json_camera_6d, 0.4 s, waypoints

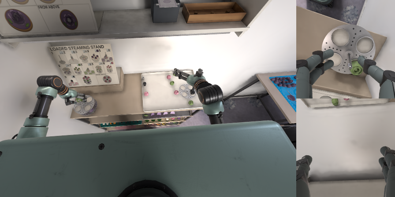R 237 -163 589, -7 -63 77, -100 7 -3, 126, tips 0 -75 146, 12 74 147, -12 74 147. L -490 21 705, -1 43 90, -94 29 -15, 45, tips 0 32 146, 12 -30 146, -12 -31 146. Base. Camera 1658, 0 -44 -90
{"right": {"position": [0.237, -0.163, 0.589], "rotation": [0.032, 0.774, 0.632, -0.997, 0.066, -0.031], "gripper": 0.126, "thumb": [0.000, -0.075, 0.146], "index": [0.012, 0.074, 0.147], "middle": [-0.012, 0.074, 0.147]}, "left": {"position": [-0.490, 0.021, 0.705], "rotation": [0.331, 0.852, -0.406, -0.944, 0.294, -0.152], "gripper": 0.045, "thumb": [0.000, 0.032, 0.146], "index": [0.012, -0.030, 0.146], "middle": [-0.012, -0.031, 0.146]}, "base": [0.000, 0.000, 0.000]}

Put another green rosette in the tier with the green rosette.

{"right": {"position": [0.237, -0.164, 0.590], "rotation": [0.032, 0.775, 0.632, -0.997, 0.066, -0.031], "gripper": 0.126, "thumb": [0.000, -0.075, 0.146], "index": [0.012, 0.074, 0.147], "middle": [-0.012, 0.074, 0.147]}, "left": {"position": [-0.467, 0.051, 0.723], "rotation": [0.332, 0.849, -0.411, -0.943, 0.297, -0.147], "gripper": 0.046, "thumb": [0.000, 0.031, 0.146], "index": [0.012, -0.031, 0.146], "middle": [-0.012, -0.030, 0.146]}, "base": [0.000, 0.000, 0.001]}
